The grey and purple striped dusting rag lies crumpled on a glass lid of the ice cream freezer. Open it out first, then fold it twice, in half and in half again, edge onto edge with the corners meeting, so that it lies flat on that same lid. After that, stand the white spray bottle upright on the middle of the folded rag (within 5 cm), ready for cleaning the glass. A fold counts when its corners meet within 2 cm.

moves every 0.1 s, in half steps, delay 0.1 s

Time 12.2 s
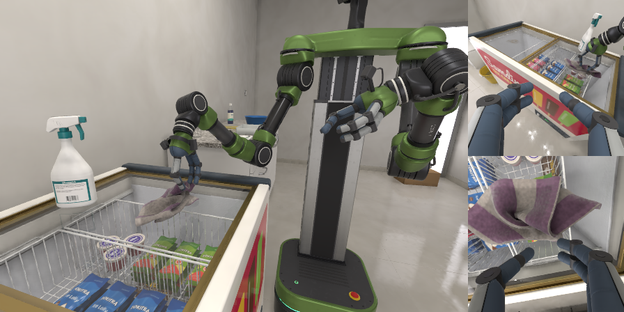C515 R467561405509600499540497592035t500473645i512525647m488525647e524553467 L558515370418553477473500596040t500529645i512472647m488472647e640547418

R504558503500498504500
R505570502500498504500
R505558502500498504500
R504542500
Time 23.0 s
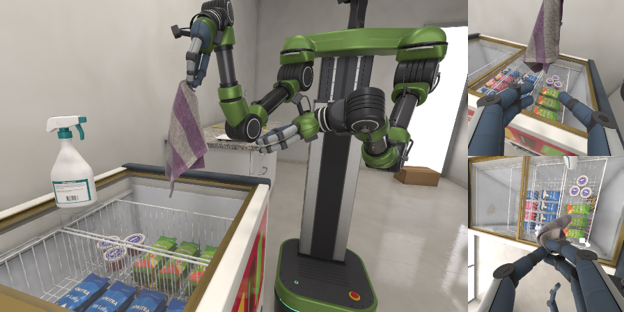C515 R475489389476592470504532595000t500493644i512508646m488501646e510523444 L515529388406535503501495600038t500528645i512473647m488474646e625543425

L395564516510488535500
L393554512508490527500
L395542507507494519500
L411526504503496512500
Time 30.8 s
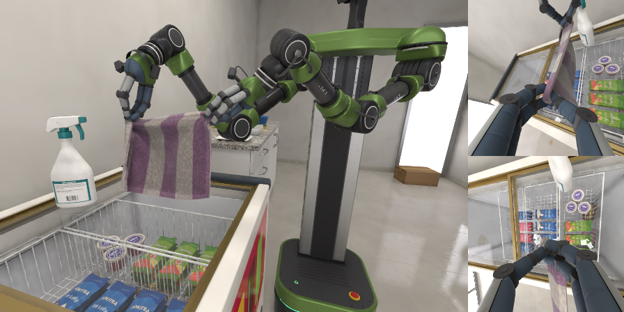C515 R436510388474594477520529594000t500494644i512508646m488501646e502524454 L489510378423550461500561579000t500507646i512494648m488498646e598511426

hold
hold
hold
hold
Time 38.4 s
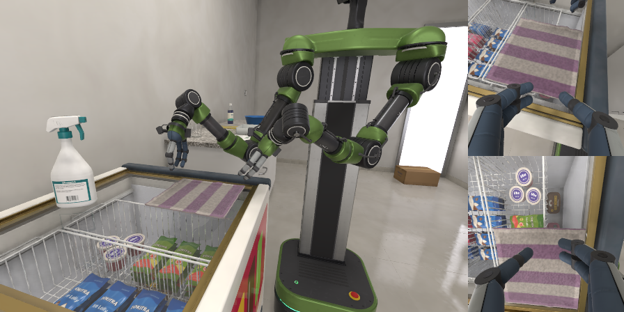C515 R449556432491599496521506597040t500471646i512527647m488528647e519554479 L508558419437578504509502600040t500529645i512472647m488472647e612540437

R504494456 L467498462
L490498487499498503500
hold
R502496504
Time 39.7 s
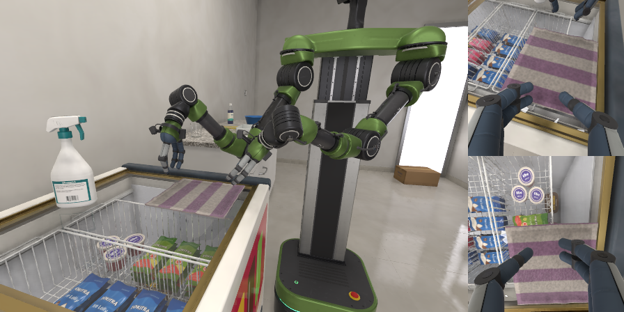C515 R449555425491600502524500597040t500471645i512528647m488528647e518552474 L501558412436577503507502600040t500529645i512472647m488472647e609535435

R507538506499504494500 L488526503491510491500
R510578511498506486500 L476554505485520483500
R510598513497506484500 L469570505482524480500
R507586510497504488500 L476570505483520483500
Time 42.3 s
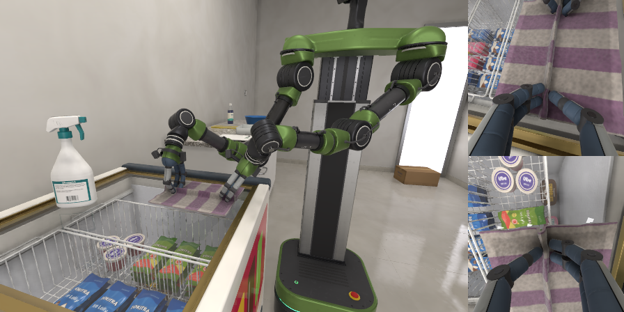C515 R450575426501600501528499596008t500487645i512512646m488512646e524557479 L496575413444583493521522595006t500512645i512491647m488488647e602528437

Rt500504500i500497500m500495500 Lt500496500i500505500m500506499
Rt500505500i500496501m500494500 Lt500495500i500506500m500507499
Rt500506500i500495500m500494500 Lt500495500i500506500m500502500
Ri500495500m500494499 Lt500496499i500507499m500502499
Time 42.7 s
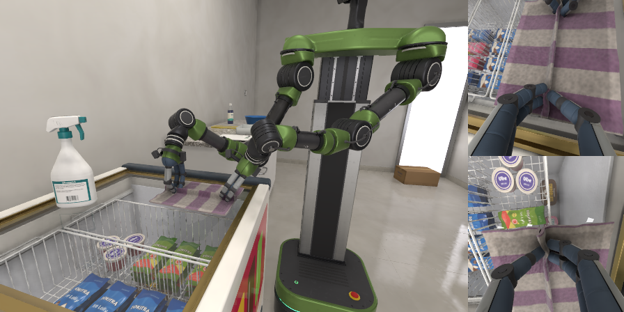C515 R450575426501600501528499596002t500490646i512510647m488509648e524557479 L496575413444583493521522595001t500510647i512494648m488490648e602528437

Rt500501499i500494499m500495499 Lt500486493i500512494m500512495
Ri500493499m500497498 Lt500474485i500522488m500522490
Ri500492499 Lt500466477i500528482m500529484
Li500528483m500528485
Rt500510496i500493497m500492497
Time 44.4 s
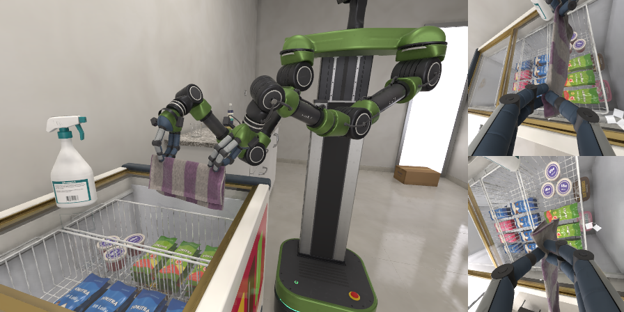C515 R447544415484592465540538584000t500491645i512505646m488506646e521555479 L489543394431567475529558576000t500507645i512495647m488493647e598518433

R529542557 L531542552493504503500
R536564572 L537562569
R537568575 L537568575
R539566579 L541566578
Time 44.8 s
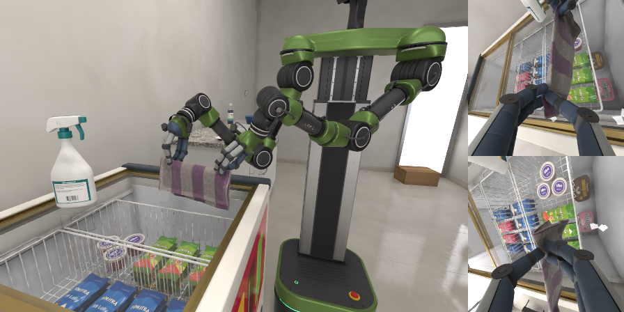C515 R452553426482591463540541582000t500491645i512505646m488506646e532562487 L494552404429566474529561574000t500507645i512495647m488493647e604532440

R539564579 L542562580
R540560581 L543560582
R540560581 L542560580
R540562581 L541564578
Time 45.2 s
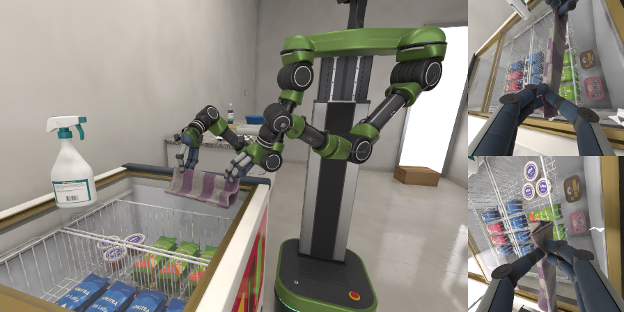C515 R459564439482591463540541582000t500491645i512505646m488506646e545568495 L501563418429566474529561574000t500507645i512495647m488493647e612545448

R537562573 L538562573
R526544552 L526544552
L515520526
R503506507
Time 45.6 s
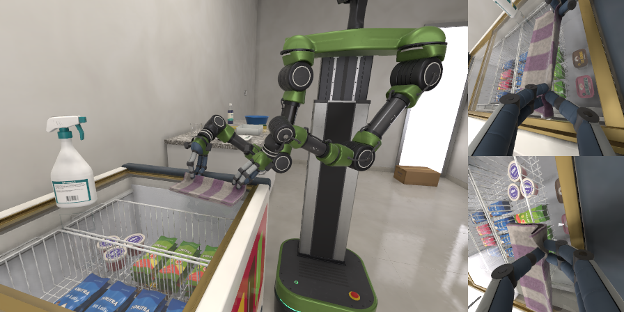C515 R464572449482591463540542582000t500491645i512505646m488506646e555570499 L506572428429565474529561574000t500507645i512495647m488493647e619551454

hold
hold
hold
Rt500531480i500476486m500476487 Lt500470480i500526484m500526486
Rt500519488i500488492m500488493 Lt500483489i500513491m500513492
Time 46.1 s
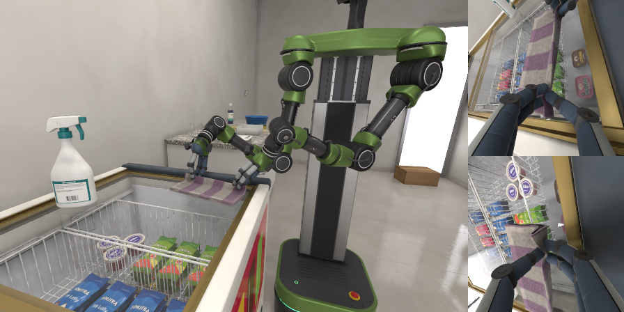C515 R464572449482591463540541582000t500491645i512505646m488506646e555570499 L506572428429566474529561574000t500507645i512495647m488493647e619552454

Rt500493498i500512499m500511499 Lt500510499i500487499m500488499
Rt500475501i500525501m500526501 Lt500530501i500473500m500474501
Rt500470501i500529501m500530501 Lt500535502i500465500m500470501
Rt500474501i500526501m500525501 Lt500528501i500471500m500473500
Rt500489500i500514500m500512500 Lt500513499i500485499m500486499
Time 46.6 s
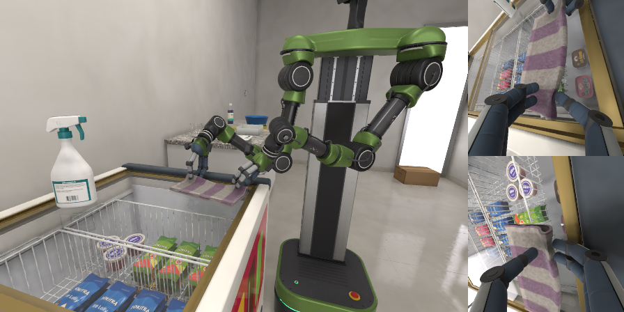C515 R463572449482591463540541582041t500468646i512525646m488529647e555570499 L506571428429565474529561574045t500532646i512470647m488470647e619551454

Rt500498500i500513500m500507500 Lt500510500i500495500m500495500
Ri500513500m500506500 Lt500509500
Ri500514500m500507500 Lt500510501i500501500
Ri500516500 Lt500511501
Ri500517500m500508500 Lt500512501
R507496510i500518500 L506500508t500513501
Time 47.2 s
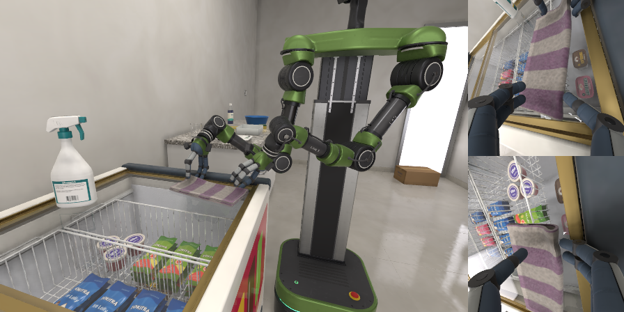C515 R463572448482591463540541582052t500462645i512529646m488533646e554570499 L506571427429565474529561574058t500536645i512461646m488461647e619551454

R509468520i500518500m500508500 L515470526t500513501
R514434529i500519500 L520438543500498500500t500513501
R507408530502500504500i500518500m500507501 L513420542503488501500t500509500
R498398519503498512500i500503500m500499500 L500424529506478499500t500496500
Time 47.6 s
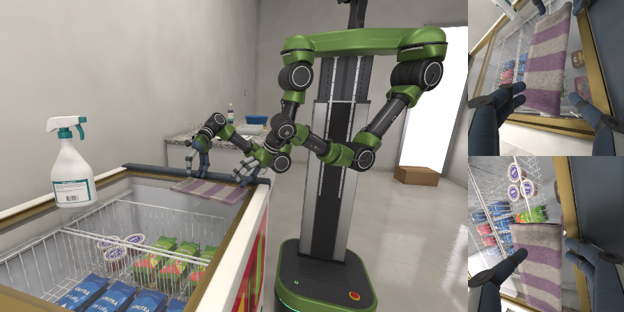C515 R464566451482591463540541582063t500463645i512545646m488540646e551569499 L508565432429565474529561574070t500548646i512461646m488461647e618552456

R483412506509496520500i500492500m500496500 L485452509511466499500t500492500
R469430495512492525500i500489500m500495500 L476476500513460500500t500492500
R460442490514492531500i500491500 L472494497513456500500
R456446492513490533500i500495500 L472496497513456500500
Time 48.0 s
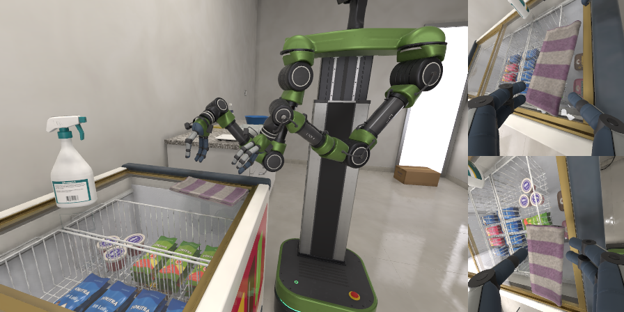C515 R460551452472590467533541585059t500463645i512540646m488537647e542567497 L505557433436568464513556582064t500542646i512461646m488461647e613548457

R457448494513490533500 L473498499513456500500t500499500
R457448494513490533500 L473498499514458502500
R456450492513492533500i500499500 L473500499515458504500
R456450490514492535500 L472498497515458504500
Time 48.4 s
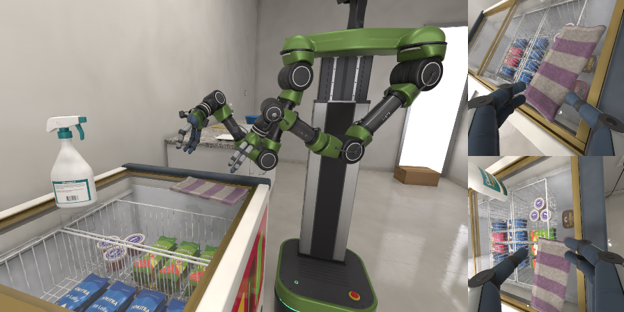C515 R452542451457586473520538590057t500463645i512537646m488536647e535565494 L500557433447571454490548587063t500541646i512461646m488461647e609544458

R457450489514492535500 L472498497517456503500
R456448492514490535500 L472496497518458505500
R458450491513490533500 L471498496518458505500
R457448494513490533500 L471498496519458507500
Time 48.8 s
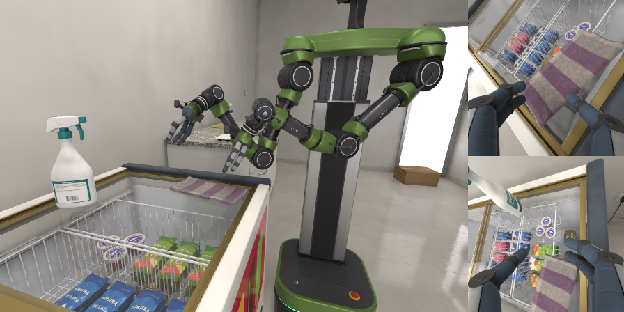C515 R443534449441577478507533594057t500463645i512536646m488536647e530562492 L495557432458575450467539586063t500541646i512461646m488461647e604539459

R457450494513492533500 L471498496519458507500
R456448492514492535500 L472498497519460507500
R456450492514492535500 L471498496519460509500
R456450492514490535500 L471498496521460508500
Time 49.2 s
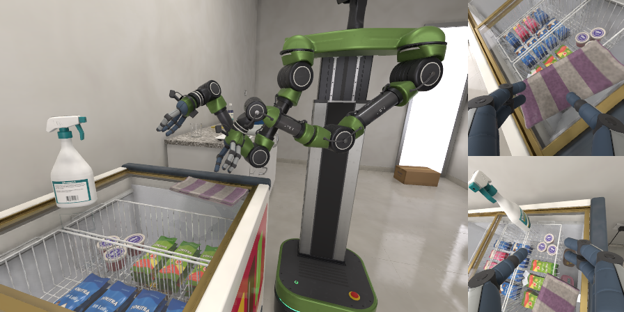C515 R435525448427566480496525597057t500463645i512536646m488536647e525560490 L490558431468580449445528578063t500541646i512461646m488461647e599533459

R456452492515490533500 L471498496522460510500
R456450492513490533500 L471496496522462510500
R457450494513492533500 L471498496523462511500
R457450494513492533500 L472498493523462511500
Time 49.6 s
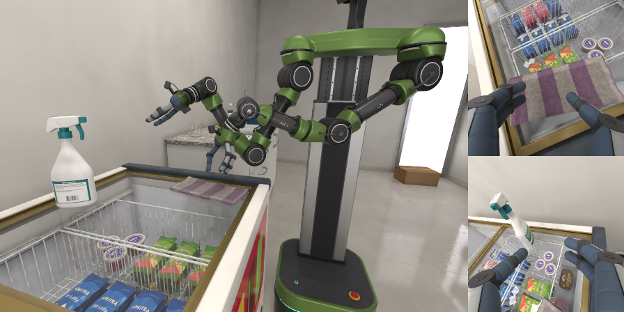C515 R427516446417552481487514598057t500463645i512536646m488536647e521557489 L485558430476585454426515566063t500541646i512461646m488461647e594526458

R455450494514492535500 L472498493523462511500
R457454494513492532500 L473498495523466511500
R471466496508494523500 L483498497517476508500
R488482499505496511500
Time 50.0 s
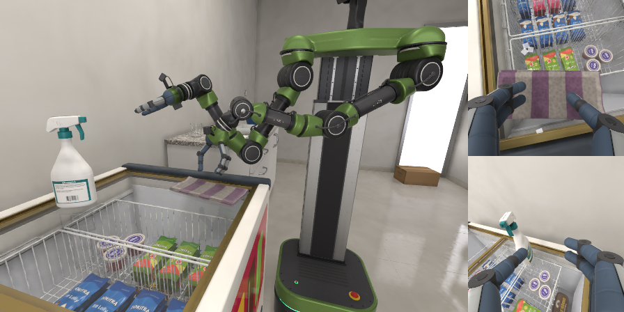C515 R418508445409537481480502598057t500463645i512536646m488536647e517555488 L479558429480590461413502549063t500541646i512461646m488461647e590519456

hold
hold
hold
hold
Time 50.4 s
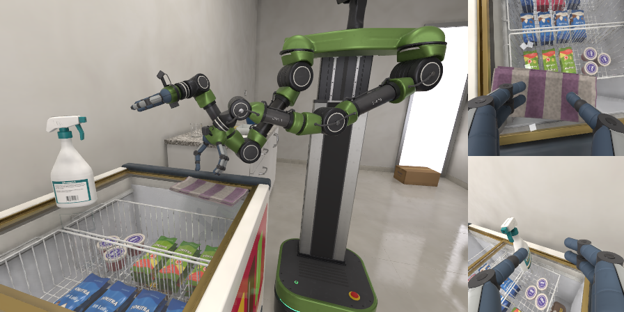C515 R417507445408534480479500598057t500463645i512536646m488536647e517555488 L479558429481591463411500546063t500541646i512461646m488461647e590519456

hold
L504498503
R502496504
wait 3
L505532506496500495500
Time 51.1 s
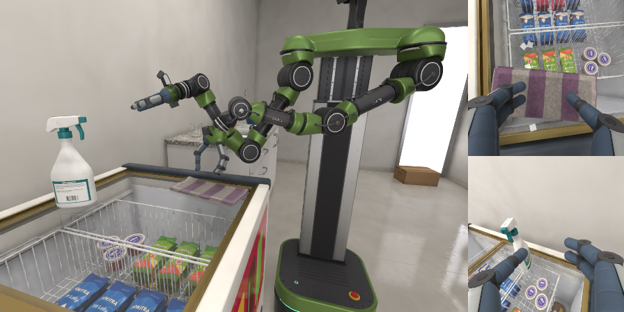C515 R417507445408534480479500598057t500463645i512536646m488536647e517555488 L479558429481591463411500546063t500541646i512461646m488461647e590519456

L507564510491500491500
L508580512491500491500
L507566510493500494500
L507550506
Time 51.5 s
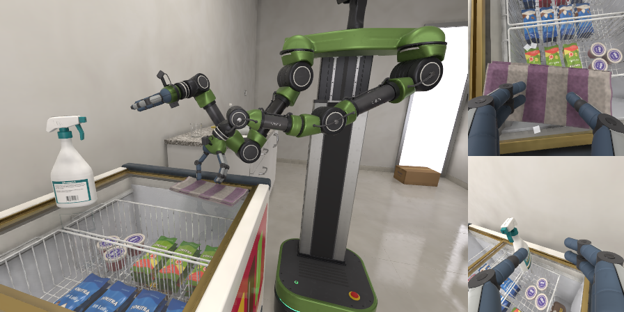C515 R417507445408534480479500598057t500463645i512536646m488536647e517555488 L480569430485590459411506546063t500541646i512461646m488461647e590518458

L505536502
L504522500
hold
hold
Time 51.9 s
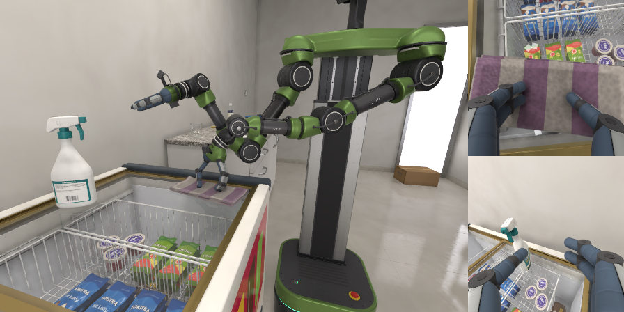C515 R417506445408534480479500598057t500463645i512536646m488536647e517555488 L480574430485590458411507546063t500540646i512461646m488461647e589518458

hold
Lt500495500i500505501m500505500
L503500501499500498500i500505500
Lt500495500i500505500
Lt500495500i500505500m500505500
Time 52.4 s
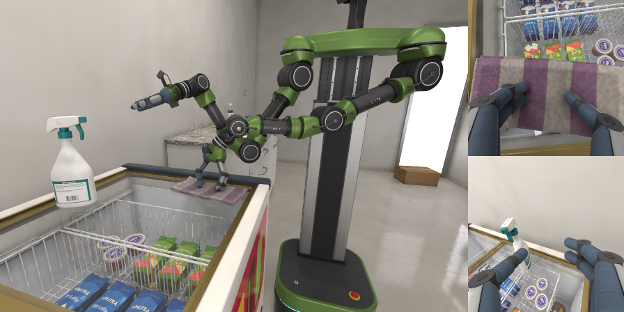C515 R417507445408534480479500598057t500463645i512536646m488536647e517555488 L480574430486590458411507546055t500537646i512465647m488464647e589517458

L505500502499500498500t500495500i500505500m500505500
L505500502t500495500i500505500m500505500
Lt500495500i500505500m500506500
Lt500495500i500505500m500506500
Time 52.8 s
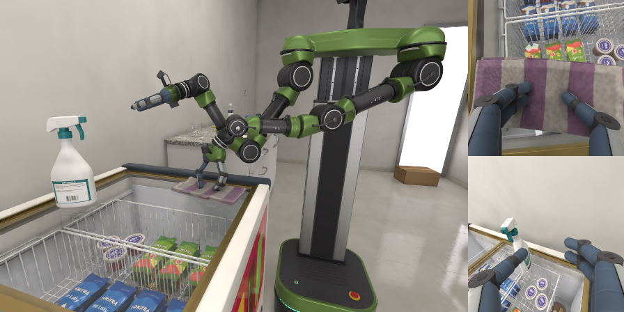C515 R417507445408534480479500598057t500463645i512536646m488536647e517555488 L480574430486589458412508546046t500532646i512470647m488468647e589516458

Lt500495500i500505500m500506500
Lt500494500i500505500m500506500
Lt500494500i500505500m500506500
Lt500494500i500505500m500506500
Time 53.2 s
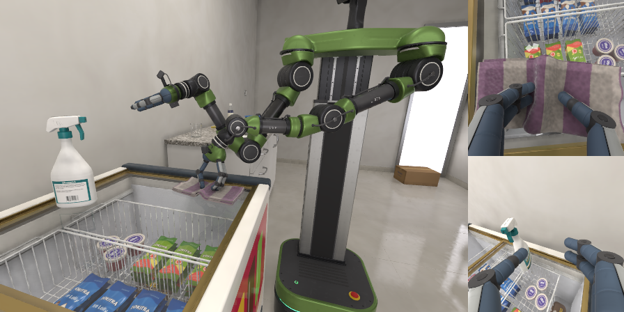C515 R417507445408534480479500598057t500463645i512536646m488536647e517555488 L480574430486589457412508546034t500526646i512476647m488473647e589516458

Lt500494500i500505500m500506500
Lt500494500i500505500m500506500
Lt500494500i500505500m500506500
Lt500494500i500505500m500506500
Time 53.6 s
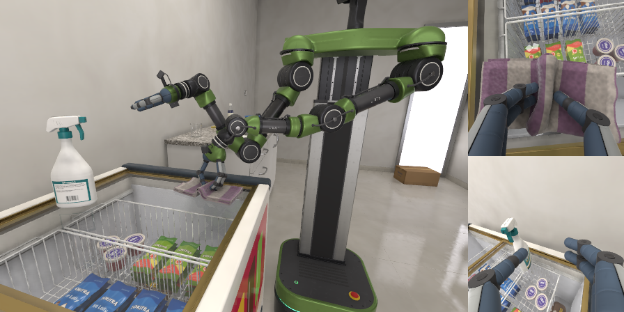C515 R417507445408534480479500598057t500463645i512536646m488536647e517555488 L480574430486589457412508546022t500519646i512482647m488479647e589516458

L503500501t500494500i500505500m500506500
Lt500494500i500505500m500506500
Lt500494500i500505500m500506500
L505500502t500494500i500506500m500507500
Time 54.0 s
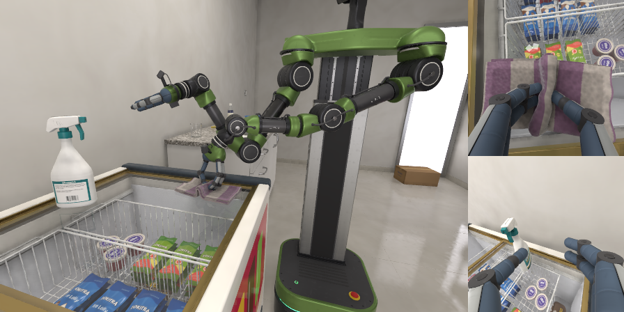C515 R417507445408534480479500598057t500463645i512536646m488536647e517555488 L479574430486589457412508546011t500513646i512486647m488484647e588515458

Lt500493499i500506499m500507499
Lt500493499i500507499m500507499
Lt500498499i500508499m500503499
Lt500496499i500503499m500503499
Lt500484493i500513495m500513495
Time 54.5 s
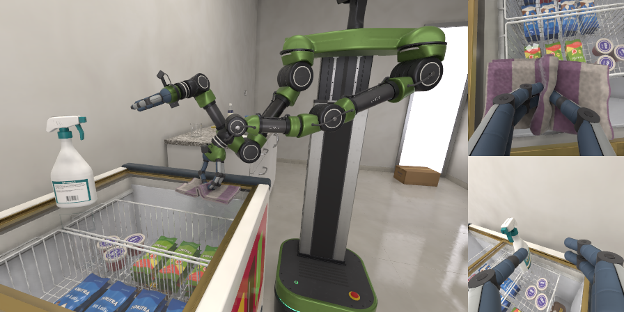C515 R417507445408534480479500598057t500463645i512536646m488536647e517555488 L479574430486589457412508546008t500512647i512488648m488486648e588515458

Lt500472484i500521489m500522490
Lt500465477i500529484m500529485
hold
Li500528485
L503498501501500502500
L497486504509500514500
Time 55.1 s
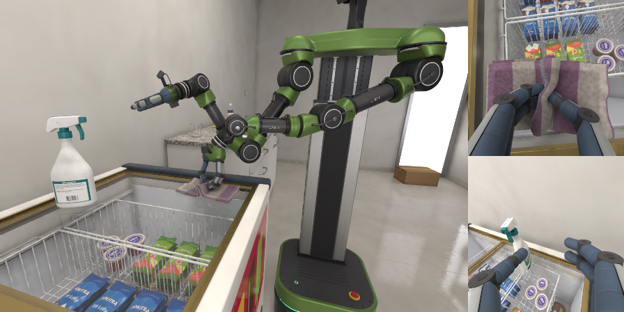C515 R417507445408534480479500598057t500463645i512536646m488536647e517555488 L479574430486589457412508546003t500508646i512489647m488488647e588516458

L490474507515500528500
L486462509520500537500
L485456509519500542500
L483456510520500543500
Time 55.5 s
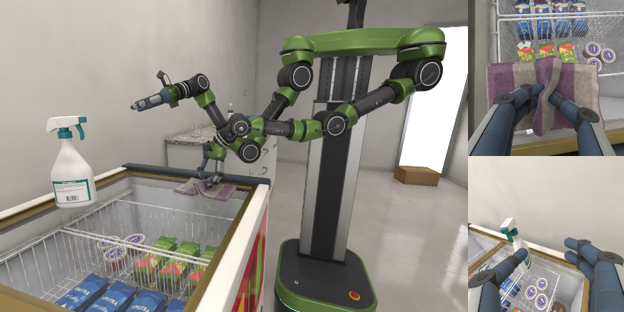C515 R417507445408534480479500598057t500463645i512536646m488536647e517555488 L477571431475590464411494546003t500509646i512489647m488488647e593523457

R504498503 L483458510520500543500
L480458509520500543500
L480458509522500543500
L478458510522500543500m500526487
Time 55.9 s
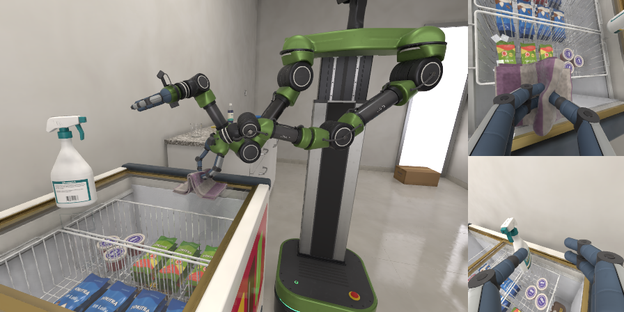C515 R417507445408534480479500598057t500463645i512536646m488536647e517555488 L473563433450584476417463543003t500509646i512490647m488489646e600534456

L475456512522500543500
L469450514520500543500
L464448517520500543500
R503498501 L460446519520500543500
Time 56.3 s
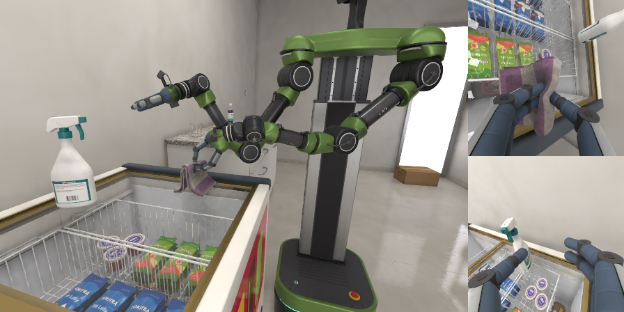C515 R417507445408534480479500598057t500463645i512536646m488536647e517555488 L467555436431571487430439536002t500509646i512490647m488489646e602536455

L460444519522500543500i500526486
L463446520520500539500
L466450518520500537500
L468452517517500536500
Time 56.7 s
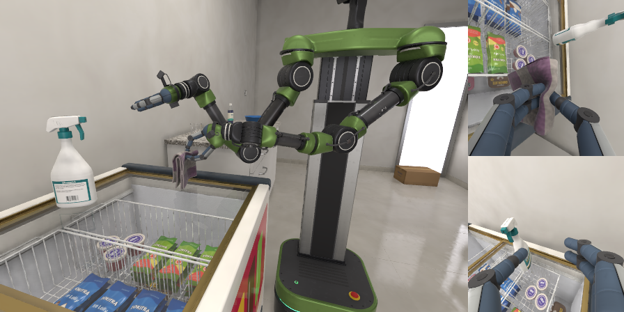C515 R417507445408534480479500598057t500463645i512536646m488536647e517555488 L459545439416554495447420528002t500509646i512490646m488489646e600533455

L470454516517500536500
L478460510516500534500
L505490496513498527500
L535526481509498520500
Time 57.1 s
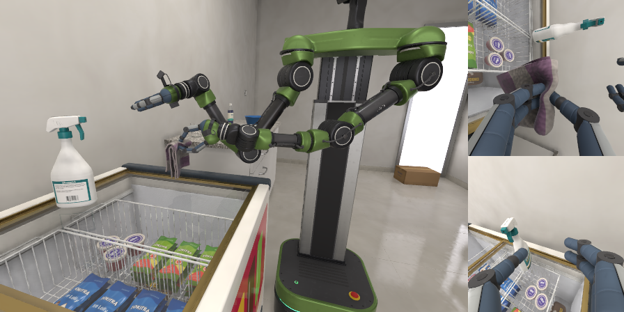C515 R417507445408534480479500598057t500463645i512536646m488536647e517555488 L453539442407536500464409519002t500509646i512490646m488490646e597530455

L559558470
L567570469
L569576468500500500500
L570574470497500495500
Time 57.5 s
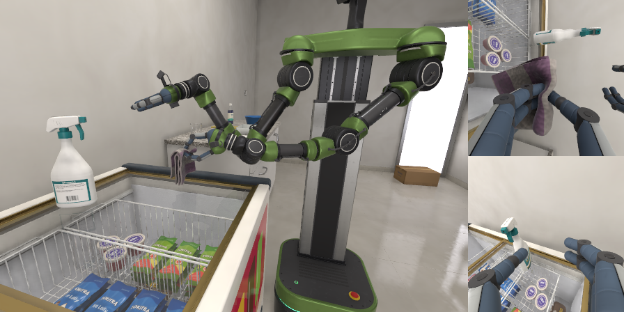C515 R417507445408534480479500598057t500463645i512536646m488536647e517555488 L462548436405531500470406516002t500509646i512490646m488490646e606540454

L574566465494500487500
L579554465490502478500
L582548462486502471500
L578544464482500466500
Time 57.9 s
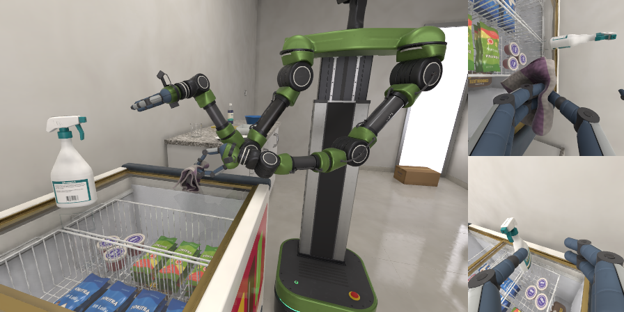C515 R417507445408534480479500598057t500463645i512536646m488536647e517555488 L475560430408539499462410520002t500509646i512490646m488490646e617550453

L566540467480498463500
L554534475480500461500
L547532478479500459500t500468478
L542530481480500461500
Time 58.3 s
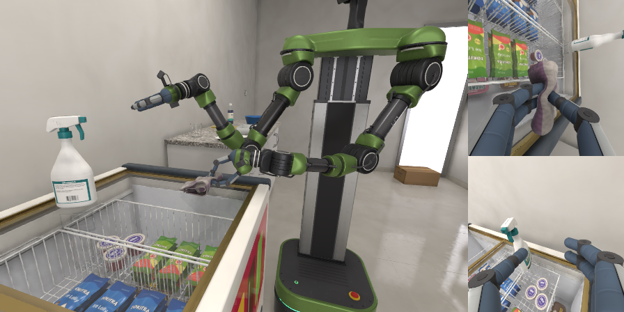C515 R417507445408534480479500598057t500463645i512536646m488536647e517555488 L486567425418557493443423530002t500508645i512490647m488489646e623554452

L531522486486498471500
hold
hold
hold
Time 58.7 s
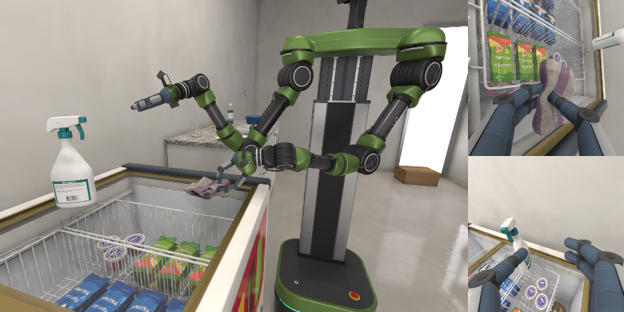C515 R417507445408534480479500598057t500463645i512536646m488536647e517555488 L490571422428569488432435535002t500508645i512489647m488489646e623554452

hold
hold
R502496495
R496496458 Lt500474484i500522489m500520490
R486494414500498500500 Lt500496495i500502496m500501497
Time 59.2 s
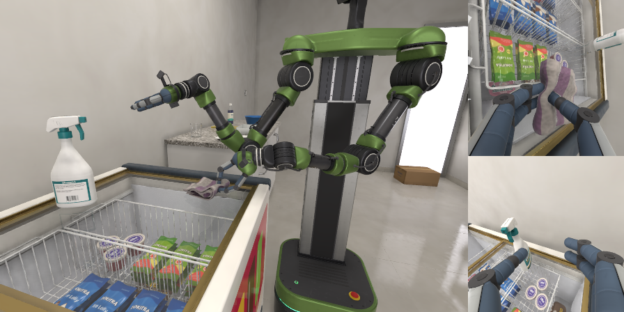C515 R417507443408534480479500598057t500463645i512536646m488536647e516554487 L490571422429569488432436535002t500508645i512489647m488489646e623554452

R480494381 Lt500521500i500482500m500481500
R477494371 L505496497t500528501i500476500m500476501
R472496374501498502500 L520484491t500531501i500474501m500474501
R460500382 L537468485t500517500i500485500m500486500
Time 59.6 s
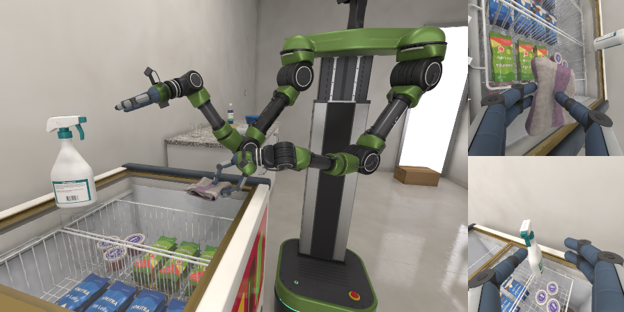C515 R412506422408535480478500598057t500463645i512536646m488536647e513549476 L491571421428569488432436535046t500532646i512469647m488469647e624554452

R436514406 L543450482t500505500i500495500
R413526432498498501500 L535436481m500501500
R401534458 L528436476m500501500
R401536473 L523442465t500499500
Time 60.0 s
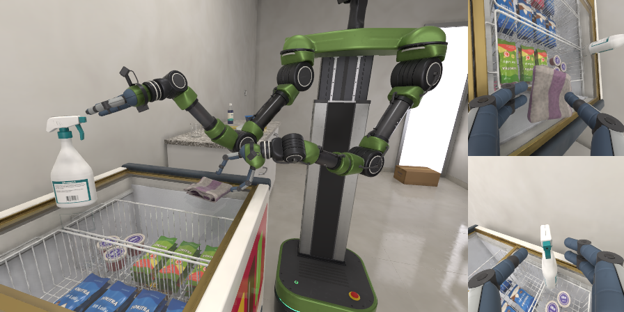C515 R398510407408534479477500597057t500463645i512536646m488536647e507541470 L497561418428569488432435535057t500537646i512464647m488464646e626556451

R420528485 L523456450
R442520490 L522466439
R458514495 L521474431
R467510496 L520478429
